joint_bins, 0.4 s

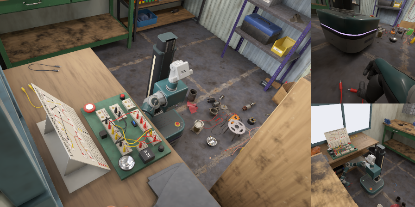R joints 57 53 -100 71 121 -78 -96, 341 -286 99, -44 -15 -88, -32 95 0, 9, tips 17 30 106, 18 64 108, 6 44 75, -10 40 66, -22 39 59. Torso joints 99. Base. Camera 867 -892 1791, -49 46 -74, 56 81 14

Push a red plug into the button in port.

116 123 130 109 128 129 112 25 128 128 128 128 128 128 128 128 128 128 128 128 128 128 128 128 128 128 128
